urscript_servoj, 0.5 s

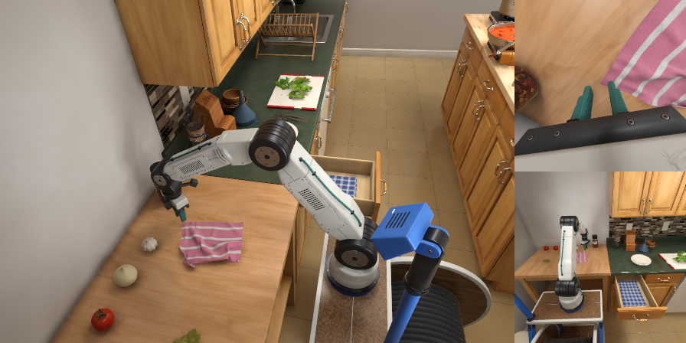R joints 4 32 89 0 59 119, 888 -73 957, 1 0 -100, -84 54 -1, 28. Camera 305 666 1924, 24 -71 -66, -96 -26 -8
servoj([0.0653, 0.5547, 1.5511, -0.0025, 1.0297, 2.0776])
rq_move(191)

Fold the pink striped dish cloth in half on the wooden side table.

servoj([-0.0851, 0.4016, 1.7059, 0.0015, 1.0277, 1.7192])
rq_move(200)
